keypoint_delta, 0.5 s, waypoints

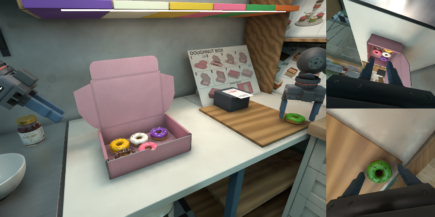R 503 318 593, 0 100 -1, 95 0 -33, 88. L -266 171 375, 61 76 21, -44 10 89, 33. Base. Camera 354, -2 40 91, 100 4 0

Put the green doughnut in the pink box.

R500504500491499503506500497 L499500500501499499501500498
